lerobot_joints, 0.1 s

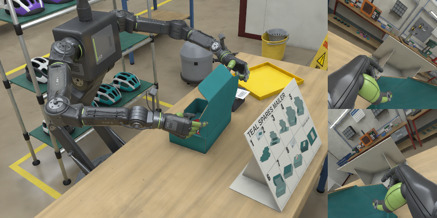R joints 62 55 -63 78 98 -17 52, 679 -266 1052, 39 85 -34, 91 -42 0, 33, tips 15 14 124, 15 79 125, 6 44 74, -10 40 66, -21 39 60. L joints 74 31 -78 60 118 -17 34, 724 80 1051, 19 -92 -34, -98 -20 0, 36, tips 15 -12 124, 15 -82 126, 6 -44 74, -10 -40 66, -21 -39 60. Torso joints 442. Base. Camera 1047 -1193 1768, -40 73 -55, 90 44 -7
{"right_j1.pos": 61.6, "right_j2.pos": 54.8, "right_j3.pos": -62.8, "right_j4.pos": 77.8, "right_j5.pos": 98.4, "right_j6.pos": -17.1, "right_j7.pos": 52.0, "right_grip.pos": 34, "right_thumb_x.pos": 15.4, "right_thumb_y.pos": 13.8, "right_thumb_z.pos": 124.5, "right_index_x.pos": 15.4, "right_index_y.pos": 79.1, "right_index_z.pos": 125.2, "right_middle_x.pos": 6.4, "right_middle_y.pos": 43.5, "right_middle_z.pos": 73.8, "right_ring_x.pos": -10.1, "right_ring_y.pos": 40.2, "right_ring_z.pos": 66.3, "right_little_x.pos": -21.4, "right_little_y.pos": 38.9, "right_little_z.pos": 59.8, "left_j1.pos": 74.2, "left_j2.pos": 30.9, "left_j3.pos": -77.6, "left_j4.pos": 59.9, "left_j5.pos": 118.4, "left_j6.pos": -17.1, "left_j7.pos": 33.7, "left_grip.pos": 37, "left_thumb_x.pos": 14.9, "left_thumb_y.pos": -12.0, "left_thumb_z.pos": 123.9, "left_index_x.pos": 15.3, "left_index_y.pos": -81.7, "left_index_z.pos": 125.5, "left_middle_x.pos": 6.3, "left_middle_y.pos": -43.8, "left_middle_z.pos": 74.0, "left_ring_x.pos": -9.7, "left_ring_y.pos": -40.2, "left_ring_z.pos": 66.1, "left_little_x.pos": -21.2, "left_little_y.pos": -38.6, "left_little_z.pos": 59.6, "t1.pos": 441.8, "forward.pos": 0.0, "left.pos": 0.0, "turn_left.pos": 0.0}

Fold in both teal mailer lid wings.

{"right_j1.pos": 61.7, "right_j2.pos": 53.0, "right_j3.pos": -62.5, "right_j4.pos": 75.9, "right_j5.pos": 98.7, "right_j6.pos": -17.5, "right_j7.pos": 50.9, "right_grip.pos": 34, "right_thumb_x.pos": 15.5, "right_thumb_y.pos": 13.7, "right_thumb_z.pos": 124.4, "right_index_x.pos": 15.4, "right_index_y.pos": 79.1, "right_index_z.pos": 125.2, "right_middle_x.pos": 6.4, "right_middle_y.pos": 43.7, "right_middle_z.pos": 73.4, "right_ring_x.pos": -10.1, "right_ring_y.pos": 40.4, "right_ring_z.pos": 66.1, "right_little_x.pos": -21.2, "right_little_y.pos": 39.0, "right_little_z.pos": 59.3, "left_j1.pos": 74.4, "left_j2.pos": 31.0, "left_j3.pos": -78.0, "left_j4.pos": 60.2, "left_j5.pos": 118.2, "left_j6.pos": -17.0, "left_j7.pos": 34.1, "left_grip.pos": 37, "left_thumb_x.pos": 15.4, "left_thumb_y.pos": -12.1, "left_thumb_z.pos": 124.3, "left_index_x.pos": 14.9, "left_index_y.pos": -81.9, "left_index_z.pos": 125.1, "left_middle_x.pos": 6.3, "left_middle_y.pos": -43.8, "left_middle_z.pos": 73.6, "left_ring_x.pos": -9.7, "left_ring_y.pos": -40.2, "left_ring_z.pos": 65.9, "left_little_x.pos": -21.2, "left_little_y.pos": -39.1, "left_little_z.pos": 59.1, "t1.pos": 441.8, "forward.pos": -0.1, "left.pos": 0.0, "turn_left.pos": 0.0}
